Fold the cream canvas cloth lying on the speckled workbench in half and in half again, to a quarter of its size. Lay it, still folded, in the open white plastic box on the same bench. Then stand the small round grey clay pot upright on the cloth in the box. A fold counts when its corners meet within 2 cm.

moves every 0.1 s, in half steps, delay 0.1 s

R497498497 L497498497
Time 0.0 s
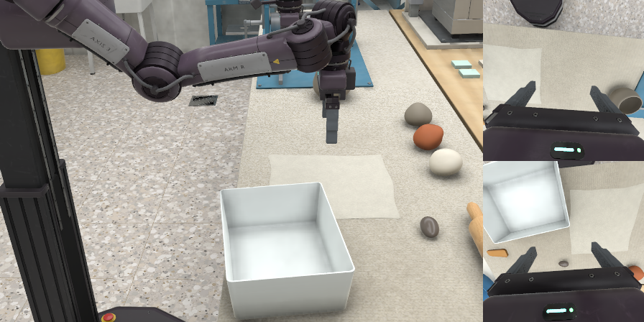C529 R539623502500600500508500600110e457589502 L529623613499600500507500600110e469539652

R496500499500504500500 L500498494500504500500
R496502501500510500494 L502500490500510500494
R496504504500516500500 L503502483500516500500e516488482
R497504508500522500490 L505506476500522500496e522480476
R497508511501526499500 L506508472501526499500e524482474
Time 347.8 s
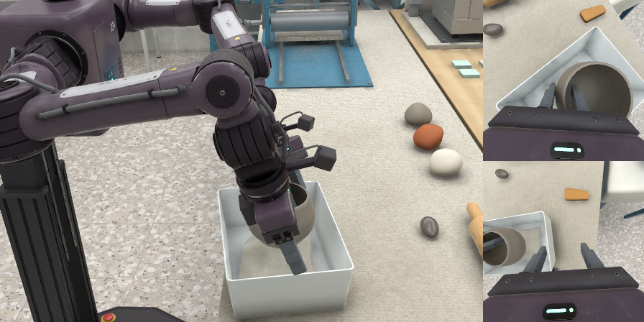C529 R515631415530594515506514401068e421573416 L522654476534588466436495424030e482577571

L499522499
L499508501
hold
hold
hold
hold
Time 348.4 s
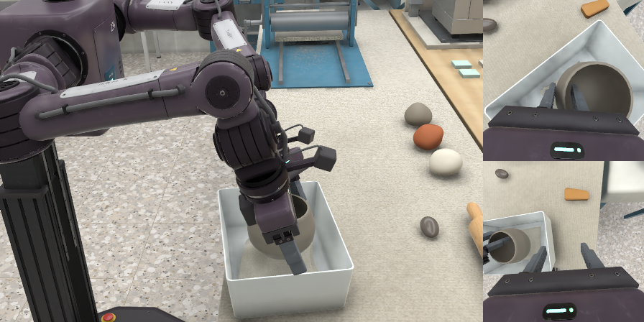C529 R515631415530594515506514401068e421573416 L522658475534588466436495424030e482580570

hold
L497496506
hold
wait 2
L497500506501500501500
L496506507
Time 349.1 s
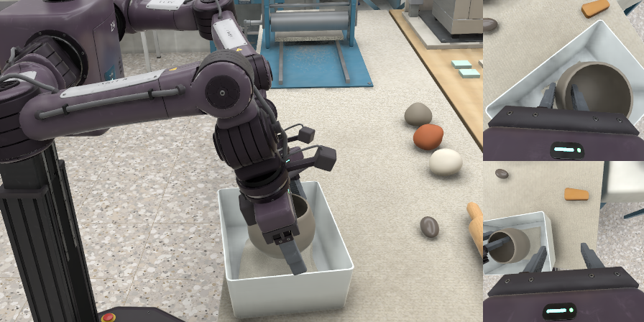C529 R515631415530594515506514401068e421573416 L522658475534588466436495424030e482580570

L496514507
L498518507500500500500
L498518507
L497516506
L497514503500500500500
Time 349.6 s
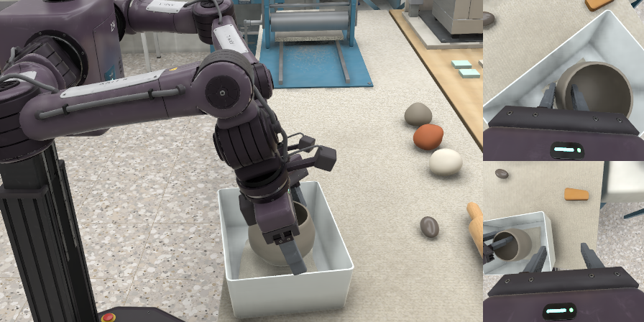C529 R515631415530594515506514401068e421573416 L522663476533588467436496424030e482582569

L499512501
L496510501
L497510503
L497508503
L496506504
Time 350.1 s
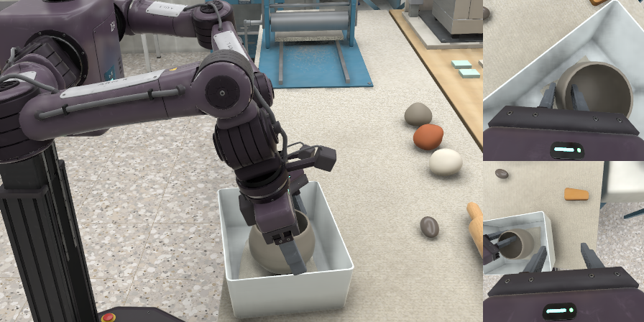C529 R515631415530594515506514401068e421573416 L523668476534589468436497423030e481585568

L496504504
L497502503
L497498503
hold
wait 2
L496498504
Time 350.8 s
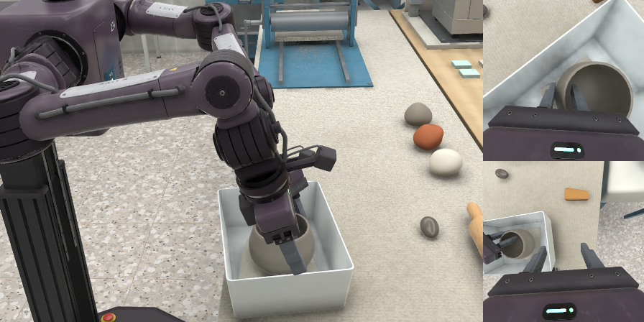C529 R515631415530594515506514401068e421573416 L522669476534589468436497423030e481586568

L494500503
L494500503
L494502503
hold
hold
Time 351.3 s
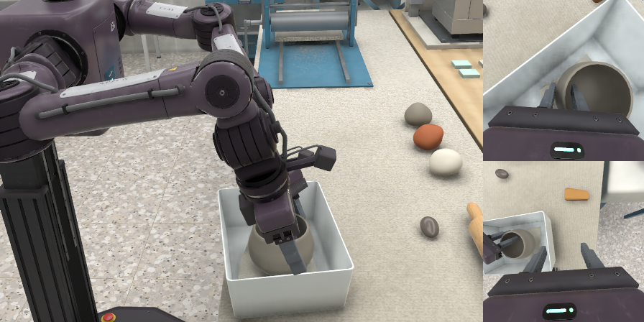C529 R515631415530594515506514401068e421573416 L522670476534588467436496423030e481586569

hold
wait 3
L497502503501502501526
hold
hold
hold
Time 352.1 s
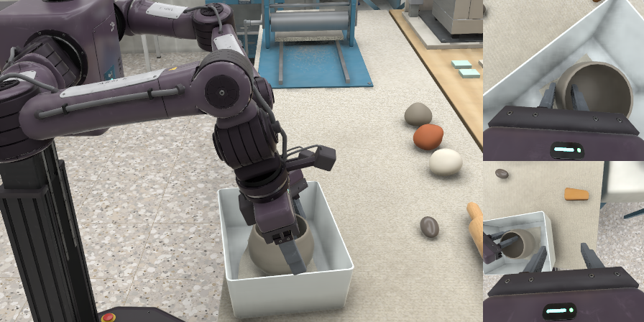C529 R515631415530594515506514401068e421573416 L522670476533589467435496424037e481586568

hold
hold
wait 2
L497486503
L499474504
L499464504
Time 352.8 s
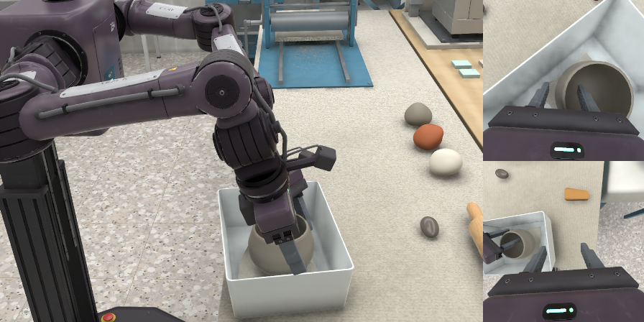C529 R515631415530594515506514401068e421573416 L522669476533589468435496424056e481586568

L497458503
L499452504
L500448503
L499450501
L497452500
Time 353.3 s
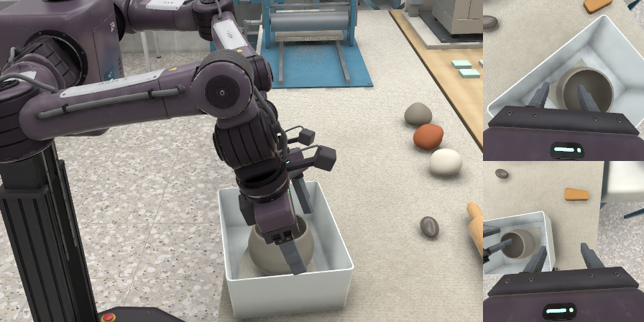C529 R515631415530594515506514401068e421573416 L522658477533589468435496424056e482580570

L496450504
L494448508
L494448511
L496450510e496470499
L498456507
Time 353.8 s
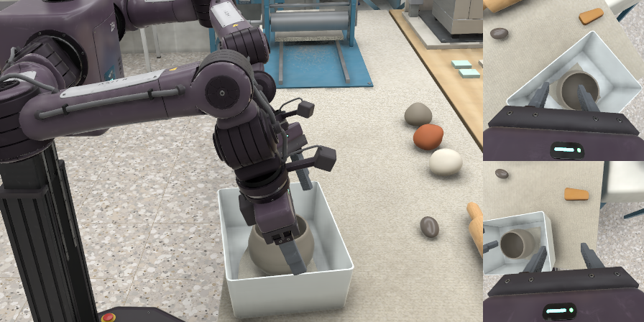C529 R515631415530594515506514401068e421573416 L522644477533589468435496424056e482572572

L497464506
L498474507
L501480507
L500488506
hold
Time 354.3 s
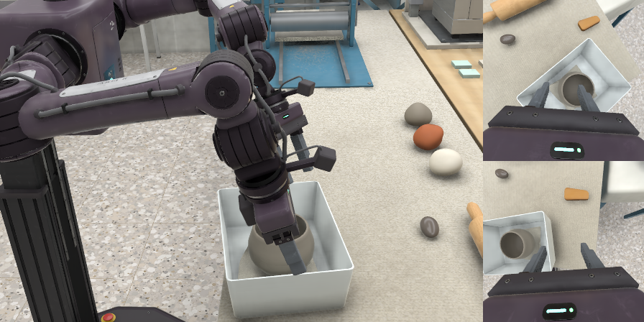C529 R515631415530594515506514401068e421572416 L522636478533589468435496424056e482567573

hold
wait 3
L497500503
hold
hold
hold
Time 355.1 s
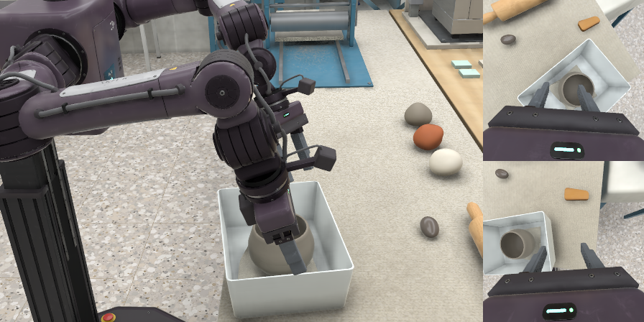C529 R515631415530594515506514401068e421572416 L522635478533589468435496424056e482567573

hold
hold
hold
hold
hold
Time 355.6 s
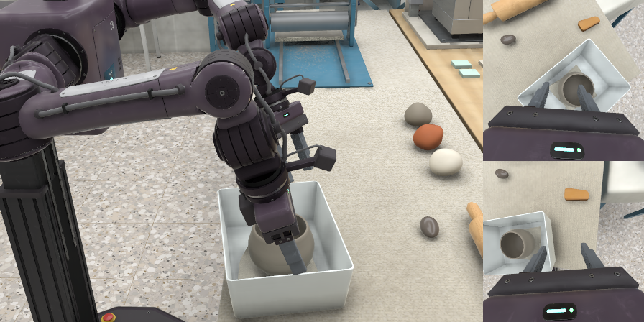C529 R515631415530594515506514401068e421572416 L522635478533589468435496424056e482567573

hold
hold
hold
hold
hold
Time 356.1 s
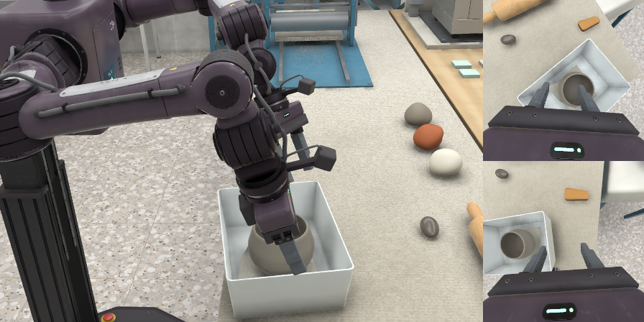C529 R515631415530594515506514401068e421572416 L522635478533589468435496424056e482567573

done
